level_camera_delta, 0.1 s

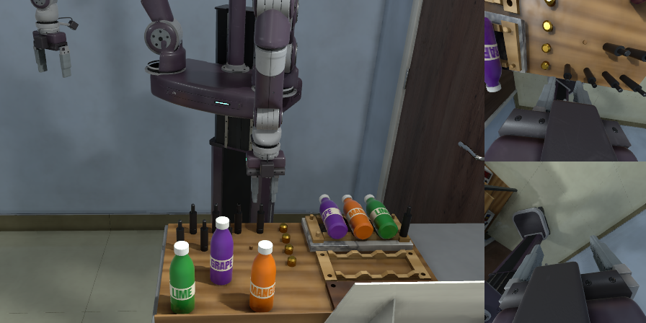R -587 436 1493, 0 100 0, -89 0 46, 94. L 80 630 1072, 2 100 0, -100 2 -7, 38. Base. Camera 752, 2 44 90, 100 -4 0

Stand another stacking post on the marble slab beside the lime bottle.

R500500500500500500500 L493502501500500501500 B500500500
